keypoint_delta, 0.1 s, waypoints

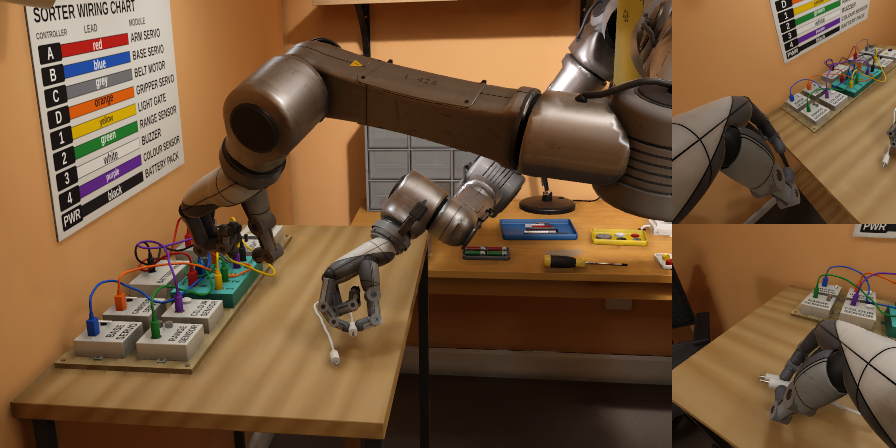R 5 505 1146, 0 84 -55, -100 0 -1, 0, tips 18 39 122, 19 61 123, 7 47 71, -11 44 63. L -114 301 897, 17 94 30, 87 0 -50, 10, tips 17 -32 122, 18 -70 124, 7 -46 80, -11 -43 72. Base. Camera 545, -1 28 96, 100 4 0

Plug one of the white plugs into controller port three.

R498495500503500501503500501t501513495i502488493m500501497r500503497 L500500500496501501504501497t500500500i500501500m500500500r500500500 B500500500
